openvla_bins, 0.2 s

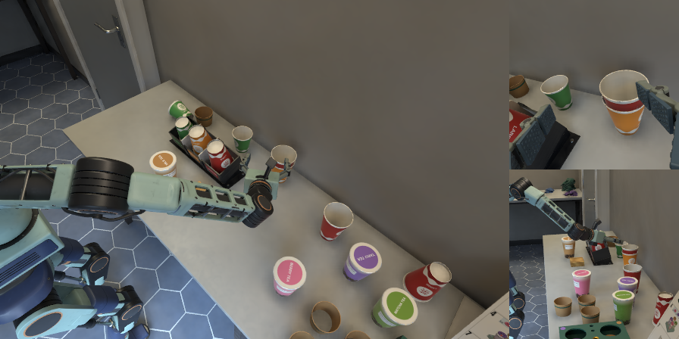R 41 -31 969, 14 -47 87, 99 13 -8, 114. Base. Camera 915, 6 -63 -78

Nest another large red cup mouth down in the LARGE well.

152 133 140 127 139 153 210 128 128 128
